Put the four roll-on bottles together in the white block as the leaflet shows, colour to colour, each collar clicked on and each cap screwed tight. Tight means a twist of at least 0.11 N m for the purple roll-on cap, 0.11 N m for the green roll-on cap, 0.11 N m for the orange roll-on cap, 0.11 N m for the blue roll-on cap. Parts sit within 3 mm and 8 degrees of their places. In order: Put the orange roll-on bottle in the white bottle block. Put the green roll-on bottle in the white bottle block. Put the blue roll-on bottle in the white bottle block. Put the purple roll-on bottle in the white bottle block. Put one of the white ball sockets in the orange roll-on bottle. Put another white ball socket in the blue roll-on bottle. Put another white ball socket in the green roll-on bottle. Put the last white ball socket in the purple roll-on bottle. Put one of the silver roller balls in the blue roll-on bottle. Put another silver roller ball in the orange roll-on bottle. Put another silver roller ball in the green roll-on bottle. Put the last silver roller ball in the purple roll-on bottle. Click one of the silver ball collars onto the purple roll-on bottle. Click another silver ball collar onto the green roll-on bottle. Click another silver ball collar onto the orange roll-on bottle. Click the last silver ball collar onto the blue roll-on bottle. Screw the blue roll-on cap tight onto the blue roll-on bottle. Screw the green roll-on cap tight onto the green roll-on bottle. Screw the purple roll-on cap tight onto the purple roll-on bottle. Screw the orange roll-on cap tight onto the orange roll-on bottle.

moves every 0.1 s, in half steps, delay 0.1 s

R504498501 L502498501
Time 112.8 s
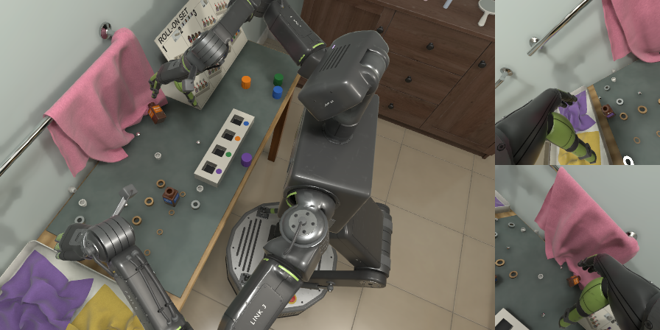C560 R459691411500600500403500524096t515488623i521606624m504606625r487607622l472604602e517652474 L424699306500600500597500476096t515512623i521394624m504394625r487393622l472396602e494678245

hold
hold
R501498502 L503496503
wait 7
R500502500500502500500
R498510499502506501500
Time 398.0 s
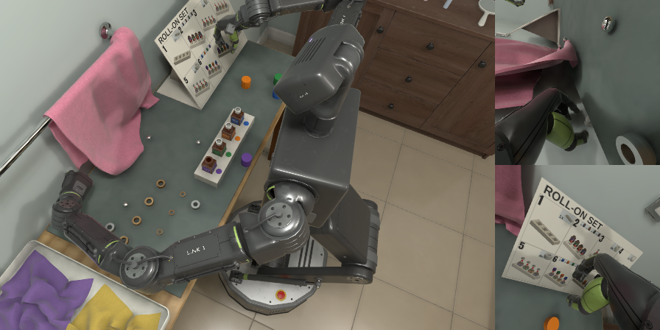C560 R493711487500600499422501563033t515523624i523571625m506571625r490541566l479539560e587660491 L377753367435571528460500408022t516479624i515427625m506456574r490460566l479461560e456696293

L496506499
L498508499
L498510501
L498510501
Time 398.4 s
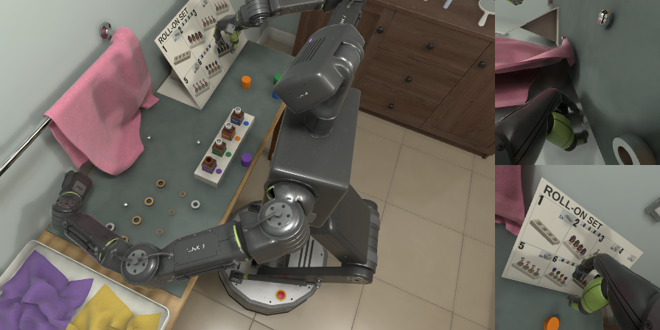C560 R493711487500600499422501563033t515523624i523571625m506571625r490541566l479539560e587660491 L376755368435571528460500408022t516479624i515427625m506456574r490460566l479461560e456697295

L498508501
L498508499
L496506499
L496504501
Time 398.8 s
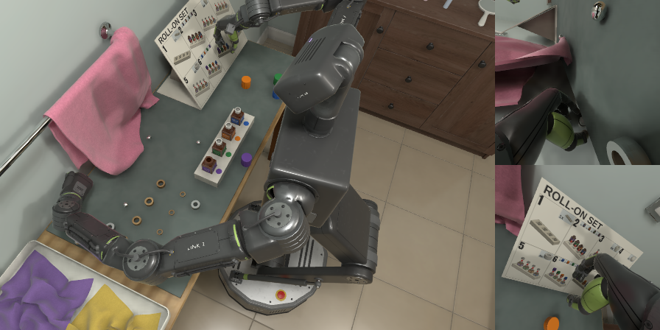C560 R493711487500600499422501563033t515523624i523571625m506571625r490541566l479539560e587660491 L375757368435571528460500408022t516479624i515427625m506456574r490460566l479461560e456699298

L498502501
L498500501
hold
L501498498t499500500
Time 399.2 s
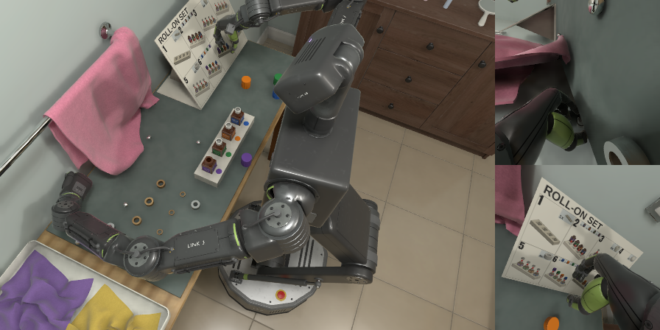C560 R493711487500600499422501563033t515523624i523571625m506571625r490541566l479539560e587660491 L374758369436571528460500408022t516479624i515428625m506456574r490460566l479461560e456700300

Li499500500
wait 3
Lt499500501
Lt499496501i500505500
L502498499
Lt499494500i500505500
L504500501t499493499i500505500
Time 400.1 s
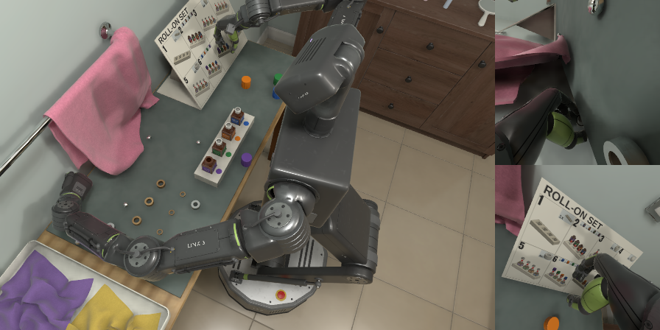C560 R493711487500600499422501563033t515523624i523571625m506571625r490541566l479539560e587660491 L375758369435571528460500408019t516477625i515430626m506456574r490460566l479461560e456700300

Lt499493499i500505500
Lt499494500i500505500
L501498496t500496500i500506500
Lt500496500i500506500
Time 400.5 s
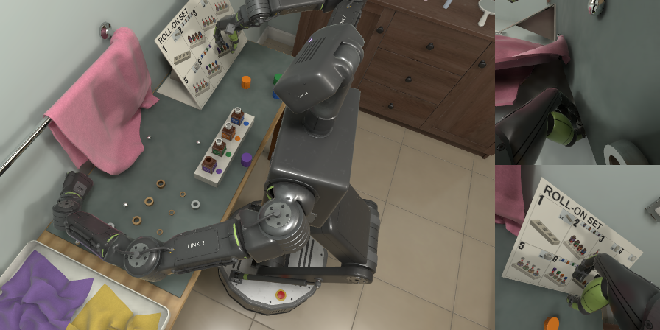C560 R493711488500600499422501563033t515523624i523571625m506571625r490541566l479539560e587660491 L375758369435571528460500408009t515470624i515435626m506456574r490460566l479461560e456700300

Lt500497499i500504499m500500499
Lt500493497i501507497m500500497r500500498l500500498
Lt500495498i501504498r500500497
Lm500500497l501500497
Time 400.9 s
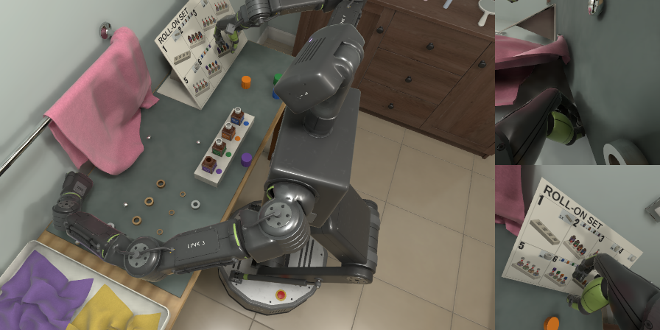C560 R493711487500600499422501563033t515523624i523571625m506571625r490541566l479539560e587660491 L375758369435571528460500408008t515469625i515438626m506456574r490460565l479461559e456700300

Lm500500497r500500497
Lm500500497l500500498
hold
Lm500500498r499499499l500499499
hold
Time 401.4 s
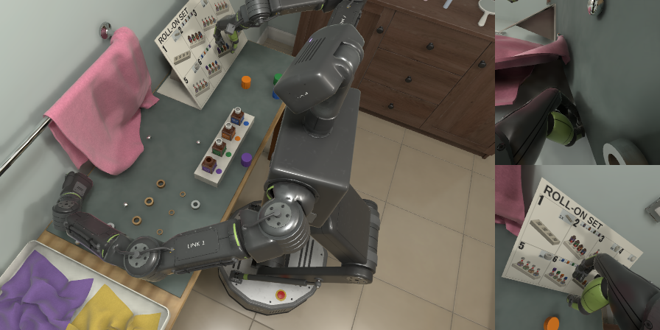C560 R493711487500600499422501563033t515523624i523571625m506571625r490541566l479539560e587660491 L375758369435571528460500408008t515469624i516437625m506456568r490460561l479460556e456700300

hold
L501494496
L502490494
L502486492
L503484488
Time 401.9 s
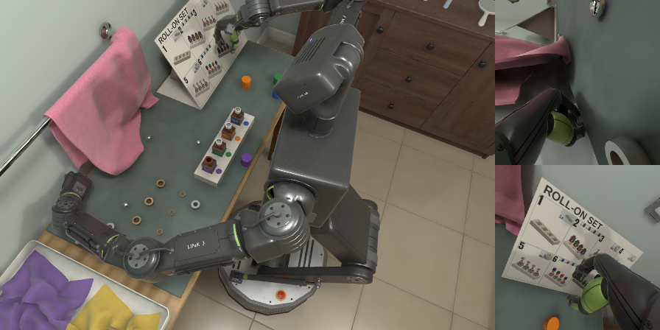C560 R493711487500600499422501563033t515523624i523571625m506571625r490541566l479539560e587660491 L375757368435571528460500408008t515469624i516437625m506456568r490459561l479460555e456699299

L502482484
L501484482
L499486479
L499486479
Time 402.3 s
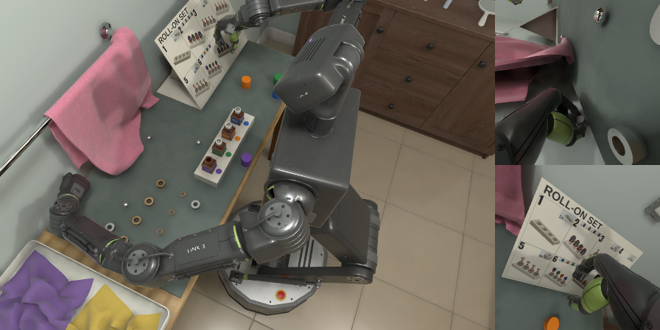C560 R493711487500600499422501563033t515523624i523571625m506571625r490541566l479539560e587660491 L375754365435571528460500408008t515469624i516437625m506456568r490459561l479460555e456698295

L505486481
L512484478
L522478473
L529472466
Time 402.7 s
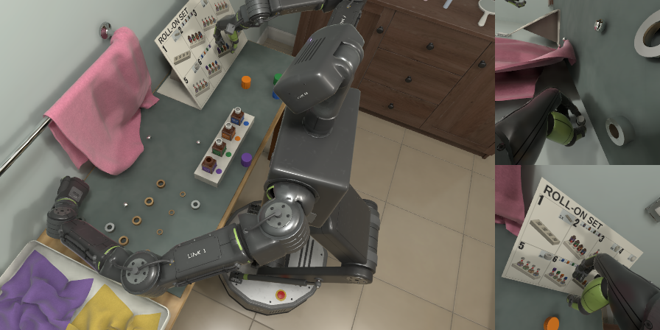C560 R493711488500600499422501563033t515523624i523571625m506571625r490541566l479539560e587660491 L376751361435571528460500408008t515469624i516437625m506456568r490459561l479460555e457696291

L536470466
L540470473e517476444
L542472480
L547474485
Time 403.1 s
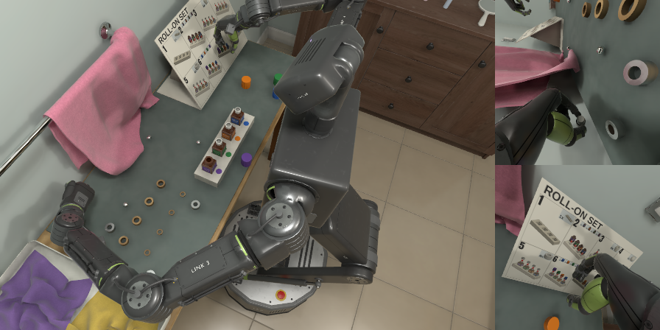C560 R493711487500600499422501563033t515523624i523571625m506571625r490541566l479539560e587660491 L384745355435571528460500408008t515469624i516437625m506456568r490459561l479460555e461692278

L549474486
L549474486e521474458
L540478488t501496499r500499499l500500499
L529482491
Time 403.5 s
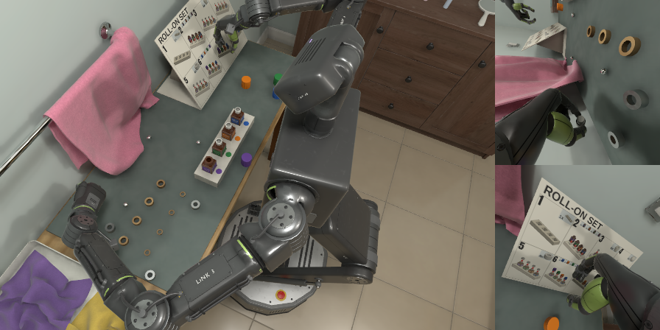C560 R493711487500600499422501563033t515523624i523571625m506571625r490541566l479539560e587660491 L394740352435571528460500408008t515469624i516437625m506456568r490459561l479460555e465687268

L516492496
hold
hold
L501498498
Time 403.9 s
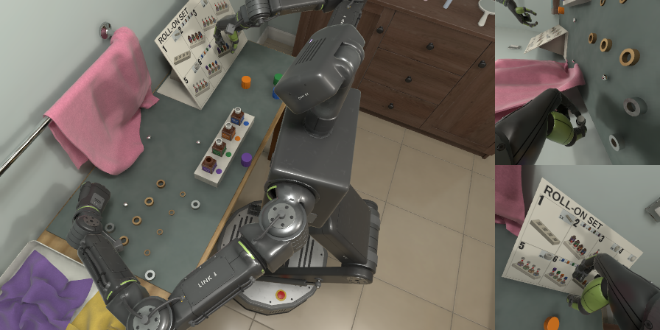C560 R493711487500600499422501563033t515523624i523571625m506571625r490541566l479539560e587660491 L397739351435571528460500408008t515469624i516437625m506456568r490458560l478460555e467685265

hold
L502496499
L508496502502496501500
L514494504500490500500
L521494507499482498500
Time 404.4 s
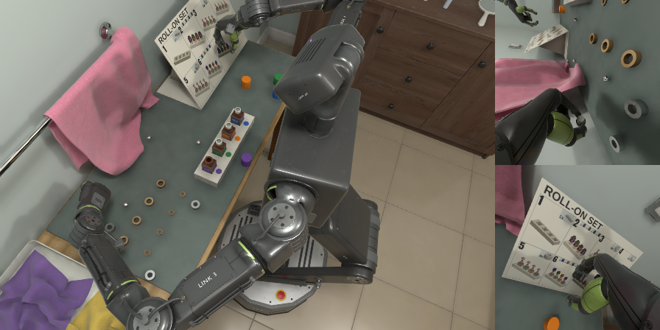C560 R493711487500600499422501563033t515523624i523571625m506571625r490541566l479539560e587660491 L398739352435571527462500408008t515469624i516437625m506456568r490458560l478460555e467685264

L525492508499478498500e494446498
L525492508500480500500
L525492507501484498500t500495499i500505499
L523496506501484496500t500496499i500504499m500500499
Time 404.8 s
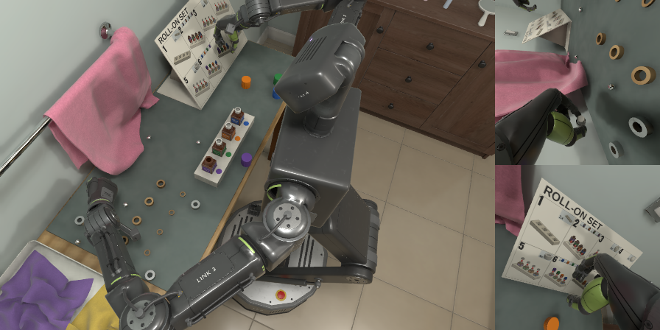C560 R493711487500600500422500563033t515523624i523571625m506571625r490541566l479539560e587660491 L402737353432572517475500403008t515469624i516437625m506456568r490458560l478460555e466675264

L528492511501482498500
L536490513501476498500
L536488513501468498500
L533486515501466498500m500501500
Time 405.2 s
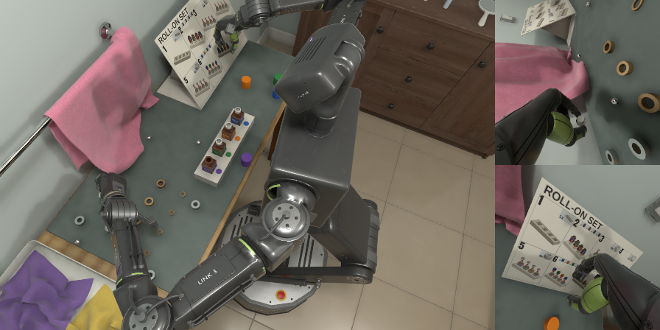C560 R493711487500600499422501563033t515523624i523571625m506571625r490541566l479539560e587660491 L409736356432573506491500400008t515469624i515437625m506456567r490458560l478460555e467676263

L534486519501468498500e492528516
L538490520501468498500
L539492525501468498500
L536494530501468498500t500495499
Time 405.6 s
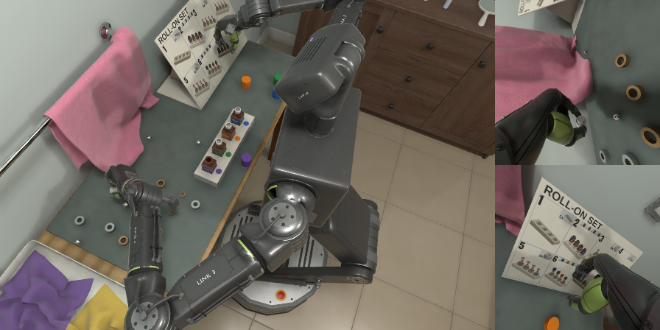C560 R493711487500600499422501563033t515523624i523571625m506571625r490541566l479539560e587660491 L417734359434574490515500401007t515469624i515437625m506456567r490458560l478460555e466684266

L532498535501468496500t500496499
L531504541501468496500
L530506545502470499500e469524579
L530508545502470499500
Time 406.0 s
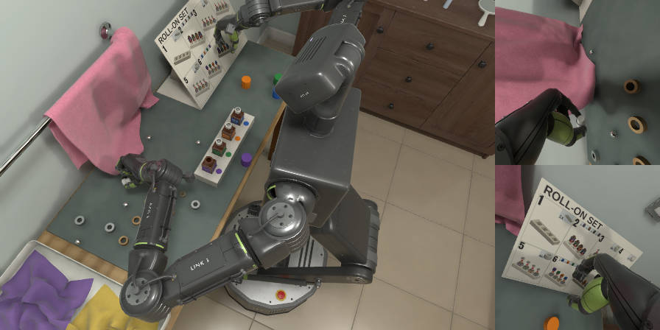C560 R493711487500600500422500563033t515523624i523571625m506571625r490541566l479539560e587660491 L424734368440576476538501408007t515469624i515437625m506456567r490458560l478460555e460690278

L530506545501468496500
L531504547501468496500t500495499i501505499
L529504547503470497500t500496499i501504499
L527504546503470497500
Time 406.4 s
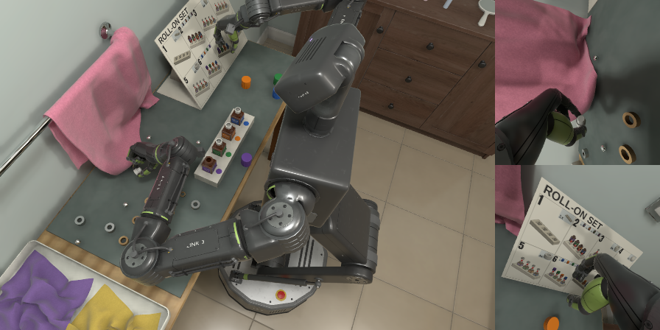C560 R493711488500600499422501563033t515523624i523571625m506571625r490541566l479539560e587660491 L431736378449578464559501419007t515469624i515437625m506456567r490458560l478460555e455696297

L528502544503470497500
L532504545501468496500e505514592
L533508548501468498500
L534512552502470499500
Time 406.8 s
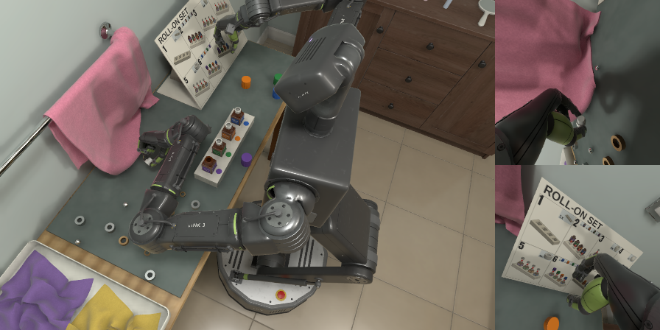C560 R493711487500600499422501563033t515523624i523571625m506571625r490541566l479539560e587660491 L437738388461580455576500435007t515469624i516437625m506456567r490458560l478460555e456700316

L533522556502472499500
L532534558502476499500e529512586
L529538555502480499500
L523536547502484499500t500495499
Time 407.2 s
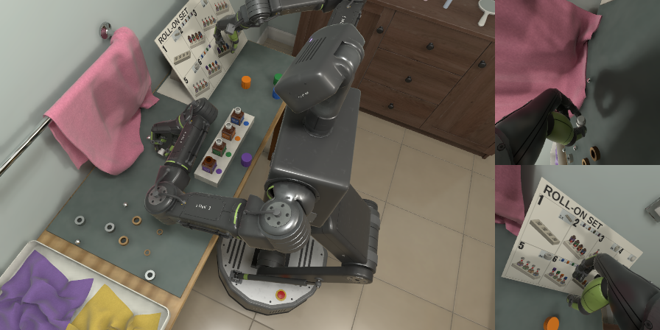C560 R493711488500600499422501563033t515523624i523571625m506571625r490541566l479539560e587661491 L444744400472581449587500452007t515469624i516437625m506456567r490458560l478460555e461704336

L518528536502488501500t500494499i500505499
L512516524502492501500t500495499r500500499l500500499
L507508512t500496499i500504499
hold
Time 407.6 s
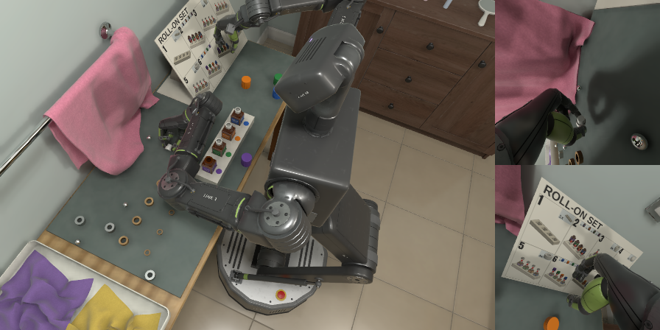C560 R493711488500600499422501563033t515523624i523571625m506571625r490541566l479539560e587661491 L448749408477582447591500459007t515469624i515437626m506456567r490458560l478460554e467707347

Lr500500501l501500500
Ll501500501
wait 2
L501502498
L502504499
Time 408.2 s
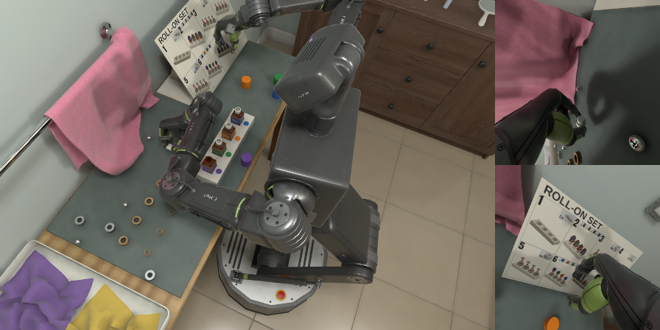C560 R493711487500600499422501563033t515523624i523571625m506571625r490541566l479539560e587661491 L448750408476582448591500459007t515469624i515437625m506456567r490459560l479460555e467707347

L503508497
L503508497
L501508496
L501508496
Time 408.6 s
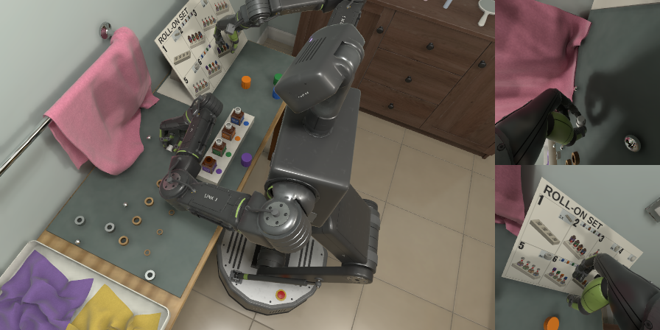C560 R493711487500600499422501563033t515523624i523571625m506571625r490541566l479539560e587661491 L448751408476582448591500459007t515469624i515437625m506456567r490459560l479460555e468708347

L501508496
L501508496
L501506498
hold
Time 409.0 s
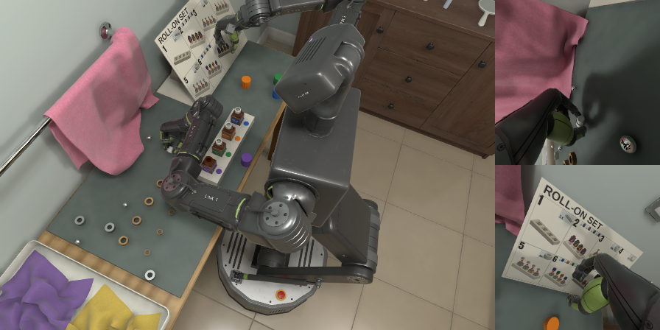C560 R493711487500600499422501563033t515523624i523571625m506571625r490541566l479539560e587661491 L448754407476582448591500459007t515469624i515437625m506456567r490459560l479460555e468709347

L501500498
hold
hold
Lt500498500i500502500
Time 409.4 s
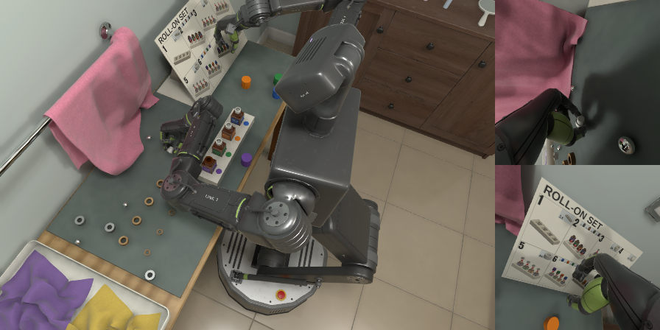C560 R493711488500600499422501563033t515523624i523571625m506571625r490541566l479539560e587661491 L448754408476582448591500459007t515469624i515438625m506456567r490459560l479460555e469709347

Lt501500500i500499500
Lt500502500i500498500
Lt500504500i500496500
Lt500510500i500490500m500500502r500500501l500500501
